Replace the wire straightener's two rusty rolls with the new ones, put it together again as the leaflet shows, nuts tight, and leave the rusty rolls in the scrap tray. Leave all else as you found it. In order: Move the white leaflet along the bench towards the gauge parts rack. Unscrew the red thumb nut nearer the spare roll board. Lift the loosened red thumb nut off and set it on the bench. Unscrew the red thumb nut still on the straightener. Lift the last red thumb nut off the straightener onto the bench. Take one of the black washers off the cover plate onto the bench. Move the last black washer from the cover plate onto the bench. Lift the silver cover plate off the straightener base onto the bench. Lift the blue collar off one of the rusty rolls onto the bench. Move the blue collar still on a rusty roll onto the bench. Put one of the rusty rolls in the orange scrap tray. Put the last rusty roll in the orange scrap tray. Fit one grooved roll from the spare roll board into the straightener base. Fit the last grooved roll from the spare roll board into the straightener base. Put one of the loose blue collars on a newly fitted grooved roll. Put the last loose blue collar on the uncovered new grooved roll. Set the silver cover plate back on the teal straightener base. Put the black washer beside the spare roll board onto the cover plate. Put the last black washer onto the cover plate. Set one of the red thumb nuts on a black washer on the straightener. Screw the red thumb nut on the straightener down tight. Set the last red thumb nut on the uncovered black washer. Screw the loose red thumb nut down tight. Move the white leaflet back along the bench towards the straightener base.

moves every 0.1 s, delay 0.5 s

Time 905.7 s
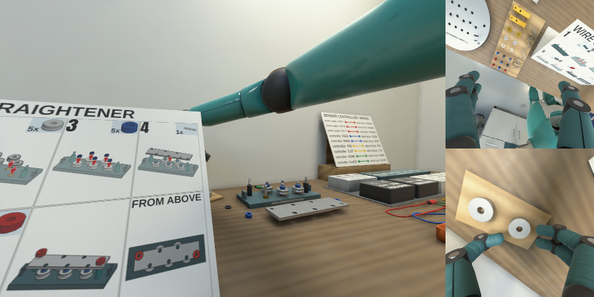C502 R470545375500600499465499406047t500468630i512531630m488531631e533476336 L384460254499600499575501566126t500575645i512426647m488426647e398436190 E459502

R499511501
R500507500
R500503500
hold
R500500500
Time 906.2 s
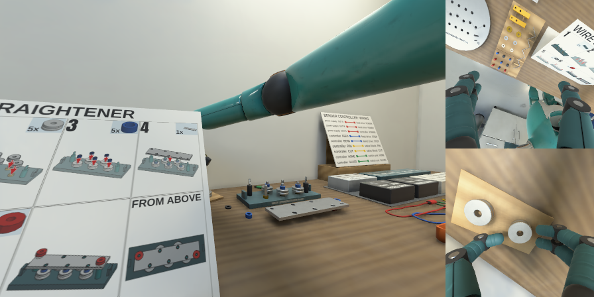C502 R471550375500600499465499406047t500468630i512531630m488531631e533479336 L384460254499600499575501566126t500575645i512426647m488426647e398436190 E459502

hold
Rt500503500i500496500m500497500
Rt500504500i500495500m500496500
Rt500505500i500495500m500495500
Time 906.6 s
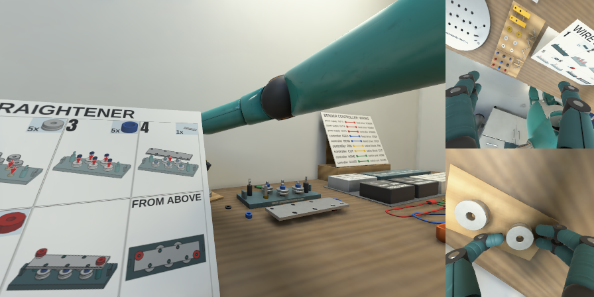C502 R470552375500600499465499406047t500468630i512531630m488531631e533480336 L384460254499600499575501566126t500575645i512426647m488426647e398436190 E459502

Rt500505500i500495500m500495500
Rt500504500i500495500m500495500
Rt500503500i500495500m500495500
Rt500498499i500499500m500499499
Rt500501498i500498499m500498498
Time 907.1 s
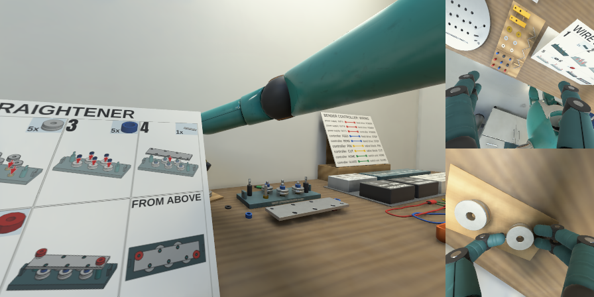C502 R470552375500600499465499406039t500471630i512527630m488528631e533480336 L384460254499600499575501566126t500575645i512426647m488426647e398436190 E459502

Rt500505497i500496498m500496498
Rt500508497i500495498m500495498
Rm500495498
Rt500508498i500493498m500493498
R500499500
